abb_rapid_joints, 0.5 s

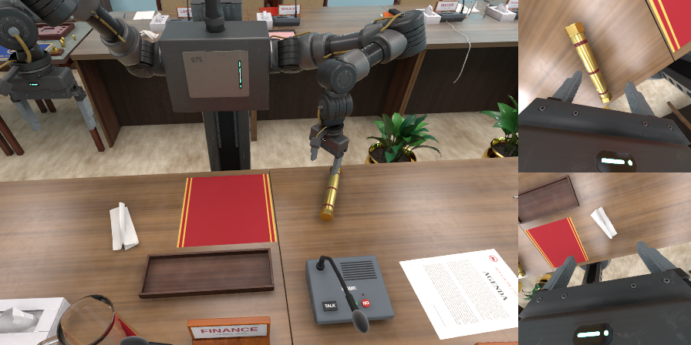R joints 145 15 -145 70 -84 60 121, 553 -308 1168, 0 0 -100, 0 -100 0, 110. L joints 126 49 -124 129 -71 15 -69, 418 334 906, 0 0 -100, -81 -59 0, 78. Torso joints 624. Base. Camera 1151 100 1557, -73 3 -68, 4 100 0
T_ROB_R: MoveAbsJ [145.4,14.5,-145.2,69.9,-83.8,60.3,121.0], vmax, fine, tool0;
T_ROB_R: g_MoveTo 110.0;
T_ROB_L: MoveAbsJ [126.4,49.0,-124.5,128.7,-71.3,14.6,-69.0], vmax, fine, tool0;
T_ROB_L: g_MoveTo 78.0;
Set_torso [623.9];
Set_base [0.0,0.0,0.0];

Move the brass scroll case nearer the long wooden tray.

T_ROB_L: MoveAbsJ [122.4,52.4,-126.1,126.3,-71.4,10.0,-55.8], vmax, fine, tool0;
T_ROB_L: g_MoveTo 74.0;
Set_base [0.2,0.0,0.0];
